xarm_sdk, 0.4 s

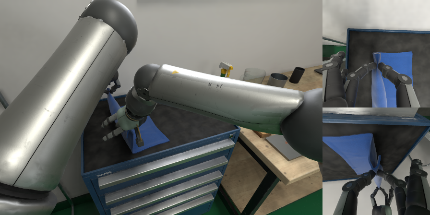R 503 347 1092, 30 49 -82, -79 60 7, 1, tips 0 -10 145, 23 87 141, 0 8 147, -23 78 145. L 658 555 1094, 19 29 -94, 69 -72 -8, 1, tips 0 13 144, 23 -78 145, 0 -6 146, -23 -77 145. Camera 135 40 1530, 72 34 -61, 43 -90 0
right.set_servo_cartesian([503.0, 347.3, 1092.0, 175.2, 34.9, -130.0])
right.set_gripper_position(4)
right.move_thumb(0.0, -10.5, 145.1)
right.move_index(23.0, 86.9, 141.4)
right.move_middle(0.0, 7.8, 146.7)
right.move_ring(-23.0, 78.2, 144.6)
left.set_servo_cartesian([657.8, 555.2, 1093.8, -175.0, -19.5, 42.4])
left.set_gripper_position(7)
left.move_thumb(0.0, 12.6, 144.4)
left.move_index(23.0, -78.3, 144.6)
left.move_middle(0.0, -6.2, 146.3)
left.move_ring(-23.0, -77.2, 144.9)

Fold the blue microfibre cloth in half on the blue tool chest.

right.set_servo_cartesian([535.2, 316.4, 1055.1, 173.0, 26.9, -126.5])
right.set_gripper_position(0)
right.move_thumb(0.0, 7.0, 136.4)
right.move_index(23.0, 88.4, 140.8)
right.move_middle(0.0, -17.7, 132.9)
right.move_ring(-23.0, 77.8, 144.7)
left.set_servo_cartesian([689.8, 525.8, 1056.0, -173.3, -18.7, 37.7])
left.set_gripper_position(0)
left.move_thumb(0.0, -3.3, 137.1)
left.move_index(23.0, -78.0, 144.8)
left.move_middle(0.0, 17.3, 132.8)
left.move_ring(-23.0, -78.1, 145.0)
